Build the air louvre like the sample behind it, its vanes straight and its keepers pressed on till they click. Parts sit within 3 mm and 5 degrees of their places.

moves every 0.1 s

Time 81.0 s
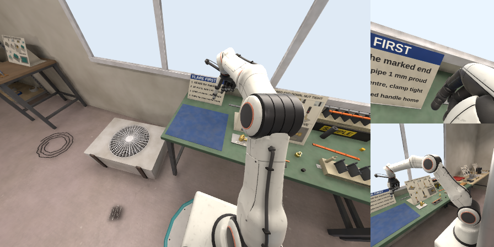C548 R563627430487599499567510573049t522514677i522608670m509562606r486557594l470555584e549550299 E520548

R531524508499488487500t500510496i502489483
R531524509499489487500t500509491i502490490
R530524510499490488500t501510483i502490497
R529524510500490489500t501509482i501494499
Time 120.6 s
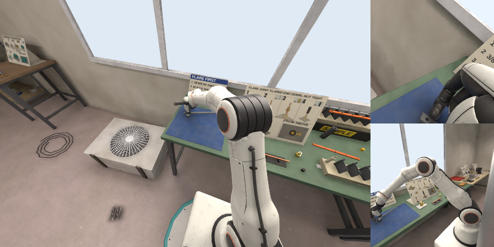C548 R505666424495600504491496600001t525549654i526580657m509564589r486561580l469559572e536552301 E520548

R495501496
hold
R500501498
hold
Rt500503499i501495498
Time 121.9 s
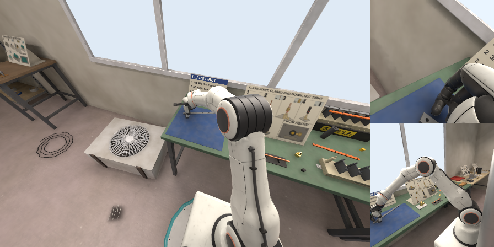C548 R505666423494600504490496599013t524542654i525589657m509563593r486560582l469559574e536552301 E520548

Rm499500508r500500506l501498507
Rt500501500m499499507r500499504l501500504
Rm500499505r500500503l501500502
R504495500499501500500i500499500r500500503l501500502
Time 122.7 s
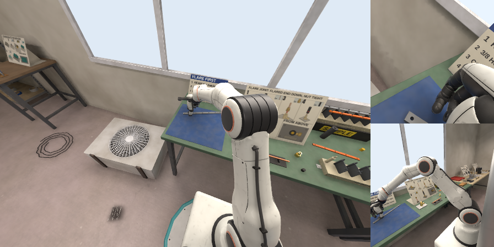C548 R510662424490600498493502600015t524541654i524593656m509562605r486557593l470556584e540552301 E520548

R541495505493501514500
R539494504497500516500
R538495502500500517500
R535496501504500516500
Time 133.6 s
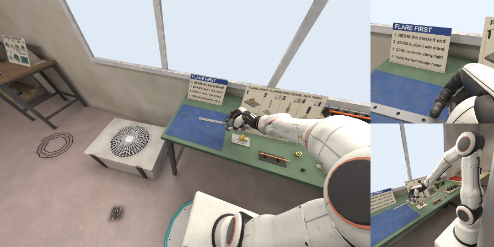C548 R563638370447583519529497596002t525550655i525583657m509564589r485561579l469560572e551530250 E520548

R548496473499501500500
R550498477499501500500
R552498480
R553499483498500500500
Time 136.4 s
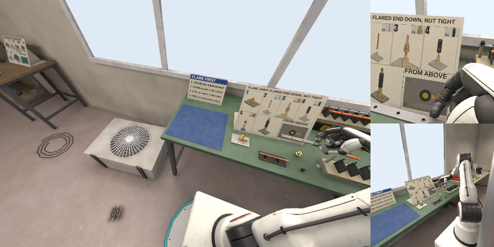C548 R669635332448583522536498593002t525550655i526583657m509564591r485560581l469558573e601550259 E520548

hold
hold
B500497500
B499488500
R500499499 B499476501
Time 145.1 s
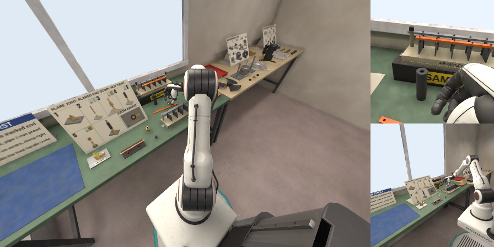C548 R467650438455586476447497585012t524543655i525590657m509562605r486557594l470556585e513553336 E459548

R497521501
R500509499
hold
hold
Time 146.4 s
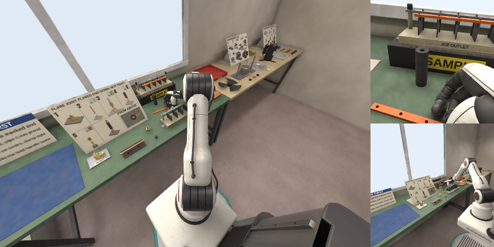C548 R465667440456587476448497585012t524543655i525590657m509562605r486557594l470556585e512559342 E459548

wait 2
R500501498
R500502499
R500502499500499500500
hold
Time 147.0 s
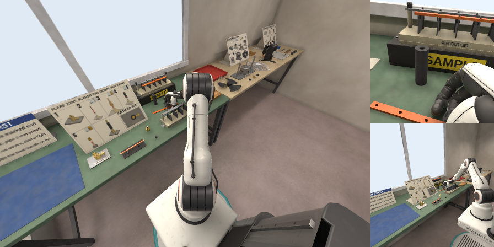C548 R465667440456587476448497585012t525543654i525590657m509562605r486557594l470556585e512559343 E459548

hold
Rt499502501i500497500
Rt499504501i501494500
R500501498t499504500
Rt499504500i501494500
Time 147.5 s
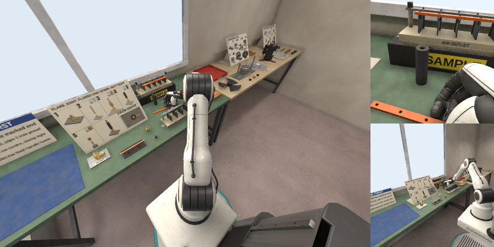C548 R465667440456587476448497585006t526546655i526585657m509562605r486557594l470556585e512559343 E459548

Ri500494500
Rt499503500i500494499
Rt499503500i501494499
Rt499504500i501495500
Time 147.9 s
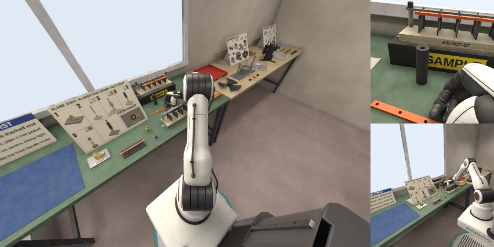C548 R465667440456587476448497585000t526549654i526579657m509562605r486557594l470556585e512559343 E459548

Rt499501500i500499499
Rt499505498i500496497m500500497r500501497l500500498
Rt500509496i501492495m500499495r500500496l501500496
R500500499t500510496i502491495r500500496
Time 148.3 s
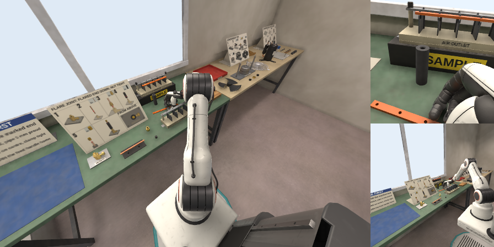C548 R465667440456587476448497585000t525549654i526578657m509561601r486557591l470556582e512559343 E459548

R500498499i502490495m500500495r500500496l501501496
R500494499m500500495r500500496l501501496
R500491499t500508496i501492496m500500496r500501496
R500489499t501505498i501495498m500500496r500501496l500501497
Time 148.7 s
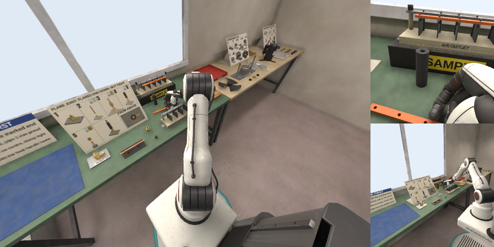C548 R465665440456587476448497585000t525549655i526578657m510561596r486557586l470557578e512558342 E459548

R500486499499500502500i501496498m500500496r500501496l500501497
R500483499498500503500m500501496r500501496l500501497
R501481499498500504500r500502498l500501498
R501482499498500504500m500502499r499502499
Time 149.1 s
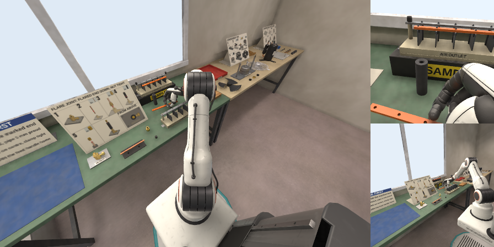C548 R465659440453584474448497585000t525549655i526578657m510562592r486559582l469558574e513557340 E459548

R501488499
R500495499
hold
hold
R502485498
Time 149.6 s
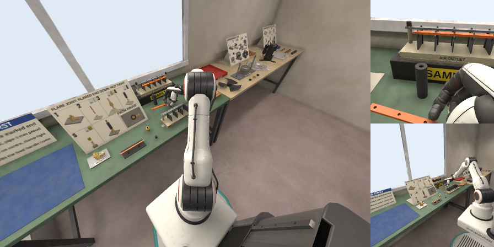C548 R465656440451583473448497585001t525549655i526578657m510564591r485560582l469559574e513557340 E459548

R507470495500499500500
R518463487500498499500
R529468479500497498500t501506497m500500499r500501499
R537475474499496498500t501507497i501494497r500501498l500500499
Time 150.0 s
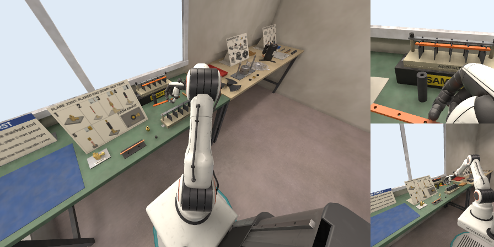C548 R472643435453584473446497584001t525549655i526578657m510564591r485560581l469559574e516550333 E459548

R541482471499495498500m500500498r500501498
R540490471499494498500t501508496i501493496l500501499
R538494472499494497500t501509496i501492496r500501499
R534500476498495497500
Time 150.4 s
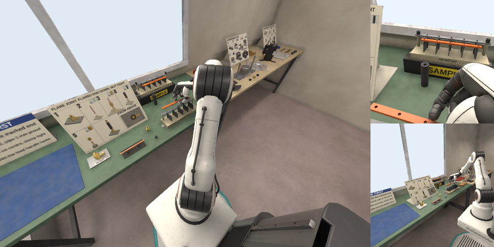C548 R489638423457586470441498581001t525549655i526578657m510564589r486561580l468560572e521545325 E459548

R529505480498496498500
R519512486
R509515492499498499500
R503512497
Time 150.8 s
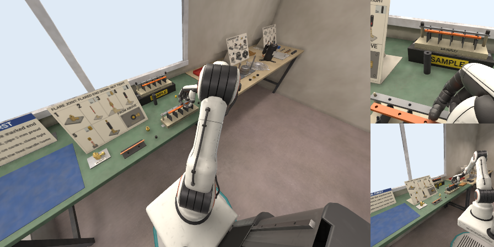C548 R498642417460586468438500579001t525549655i526578657m510564589r486561580l468560572e523545324 E459548

Rt501507497i501494497
Rt501505498i501497498
Rm500500501l501499501
Rr500500501
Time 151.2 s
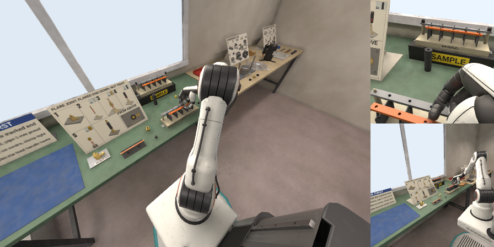C548 R498644417460586467438501578001t525549655i526578657m510564590r486561580l469559573e524545325 E459548

R499500499500498500500m500500502
R499501498500497500500
hold
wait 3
R500499500500501500500
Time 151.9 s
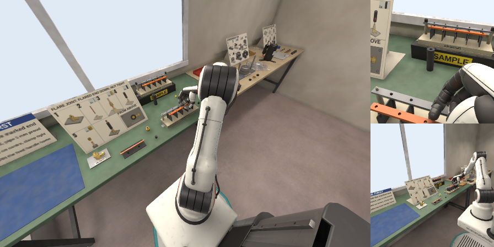C548 R498644416461586466436501577001t525549655i526578657m510564591r486561581l469559573e524546326 E459548

hold
hold
R500501499
R500503499
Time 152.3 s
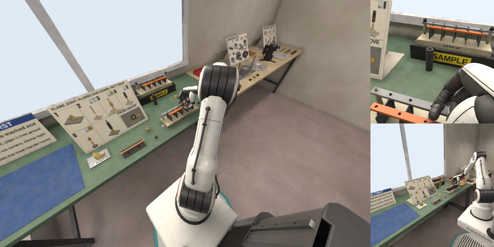C548 R498644417461586466436501577001t525549655i526578657m510564591r486561581l469559573e524546326 E459548

R500504499
R500504499
R500505499
R500505499
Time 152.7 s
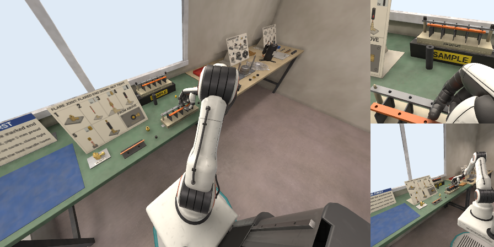C548 R498647417461586466436501577001t525549655i526578657m510564591r486561581l469559573e524546327 E459548

R500503499
hold
hold
Rt501503498i500497499
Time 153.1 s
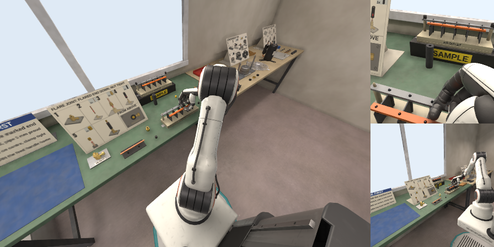C548 R498648417461586466436501577001t525549655i526578657m510564591r486561581l469559573e524547327 E459548

Rt500501500i500499500
Rt500499500i500501500
Rt500498500i500502500
Rt500497500i500503500
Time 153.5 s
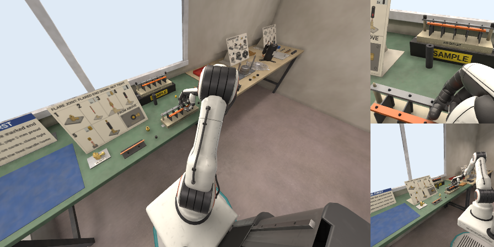C548 R498648417461586466436501577002t525548655i526579657m510564591r486561581l469559573e524547327 E459548

Rt500494500i499509500m500499506r500500504l500500503
Rt499495500i498509499m499498510r500497508l500499505
Rt499498500m499499510r500499506l500499505
Rm500500503r499501505l501498507
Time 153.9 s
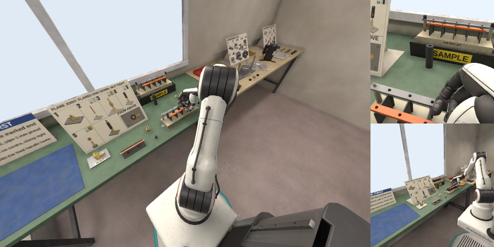C548 R498648417461586466436501577011t525543655i525590657m509562602r486559588l469558579e524547327 E459548

Rm500500503r500500503l501498504
R500498499m500500503r500500503l501498504
R500492499r500499502l501500502
R499484499m500500502r500499502l501500502
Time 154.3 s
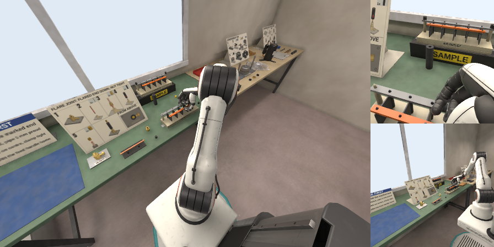C548 R498646417461586466436501577011t524543655i525590657m509562604r486559592l470556584e524546326 E459548

R499478499
R500477499r500499501
R500479499r500499501
R500483499r500499501
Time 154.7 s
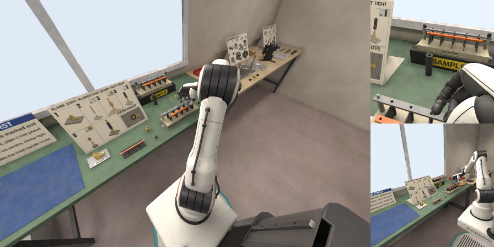C548 R498638417461586467437501577011t524543655i525590657m509561605r486558593l470556585e523544323 E459548

R500490499
hold
hold
hold
hold
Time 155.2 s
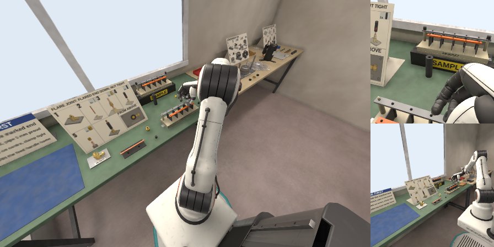C548 R498635417461586466436501577011t524543655i525590657m509561605r486557594l470556585e523544323 E459548

Rt500499502i500502503m500500502
Rt500491510i498514514m499502516
Rt499472521i499533521m498514545
Rt500455519i504547515m496551564
Rt498458508i510538504m500575549
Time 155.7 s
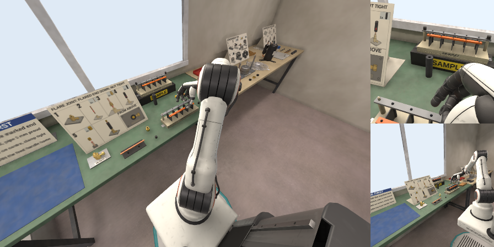C548 R498635417461586466436501577069t524513677i524628679m507580656r486557594l470556585e523544323 E459548

Rt498472499i505519499m501566522
Rt498487497i505507498m503536503
Rm502514500
hold
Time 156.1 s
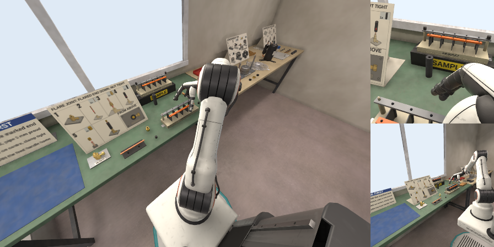C548 R498635417461586466436501577136t522485675i532644679m509647678r486557594l470556585e523544323 E459548

Rt500499500
Ri501506498
R503496503502500499500t500512501i501499499m500495499
R510491510504500497500t500517501i501493499m500489499
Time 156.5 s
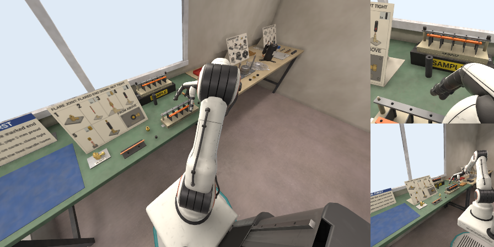C548 R498635417461586467436501577136t522485675i533643679m509648678r486557594l470556585e523544323 E459548

R518490518506500494500t500514501i501493499m500488500
R524493525508500492500t500511500i500496498m500487500
R528495529509500490500t500513500i500494499m500487500
R531496532510500490500t500512500i500489500m500488500
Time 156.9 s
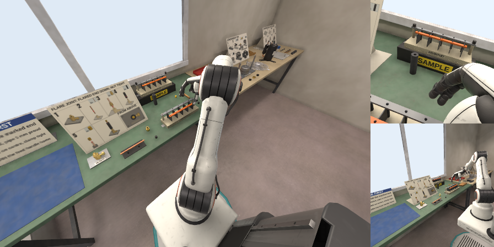C548 R509632428471593476436500577102t522507677i534632678m509630677r486557594l470556585e525546325 E459548

R533498534511500489500t500512500i500488500m500488500
R533500534512500489500t500510500i500488500m500488500
R532505533512500488500t500509500i500488500m500488500
R531513532512501489500t500509500i500488500m500488500
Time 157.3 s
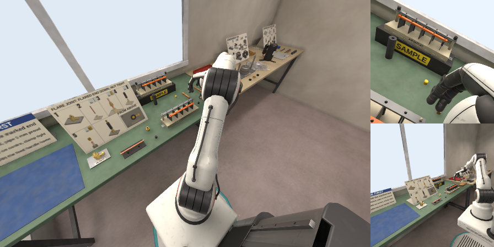C548 R524633444487599491436498577072t522521677i534616678m509614678r486557594l470556585e528550331 E459548

R525522527510501491500t500508500i500488500m500488500
R519531520508500493500t500509500i500488500m500488500
R512534512506500495500t500509500i500488500m500488500
R506531505t500509500i500487500m500490500
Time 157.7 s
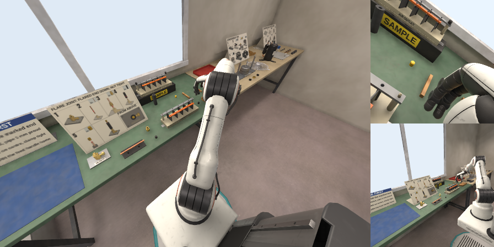C548 R534646454497600501436497577045t522532677i534600678m509597678r486557594l470556585e530556336 E459548

R502520500t500509500i500494500m500495500
R500509498t500503500i500496500m500497500
R500501499t500504500
Rt500502499i500497499m500498499l500500499
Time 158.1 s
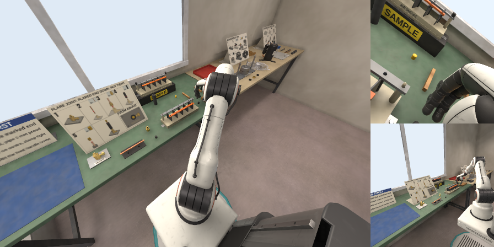C548 R534651454497600502436496577031t522539677i534592678m509592678r486557594l470556585e530557337 E459548

Rt500502500i500499500m500500501l501500500
Rm500500501l501500500
R499500499l500500501
R494506498
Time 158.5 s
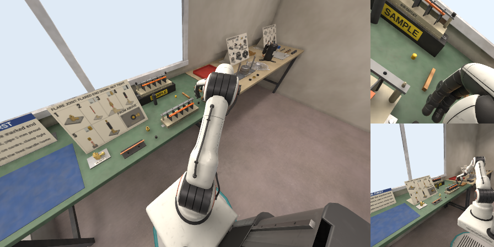C548 R534652454497600503436496577028t522542677i534591678m509591678r486557594l470556585e530557337 E459548

R490513498
R492515498
R497514499l500500499
R499513499
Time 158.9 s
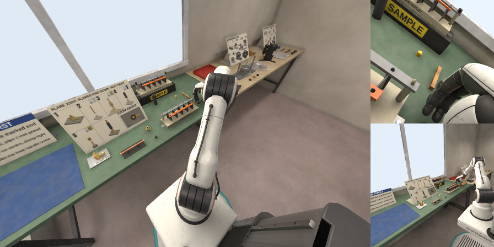C548 R532658454498600502436497577028t522542677i534591678m509591678r486557594l469556585e530557338 E459548

R499512499
R500506499
hold
hold
R500499499
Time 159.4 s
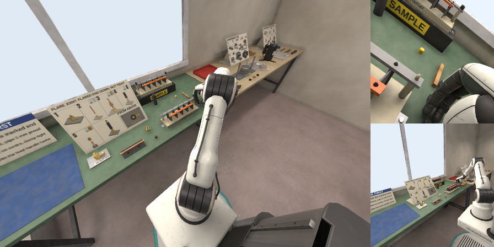C548 R532661454497600503436496577028t522542677i534591678m509591678r486557594l469556584e530559339 E459548

hold
R499500499
R499501499
hold
R500501499
Rt499501500
hold
Rt499503500i500496500m500496500
Rt500506500i500494500m500494500
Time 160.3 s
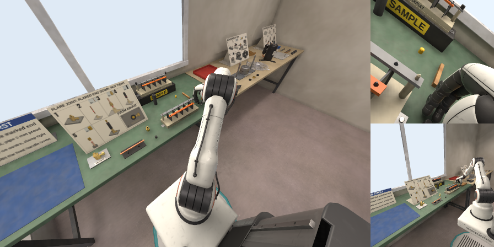C548 R532661454498600502436497577026t522542677i534590678m509590678r486557594l469556584e530559339 E459548

Ri500494500m500494500
Rt500506499i500494499m500494499
Rt500506499i500494499m500494499
Ri500495500m500494500
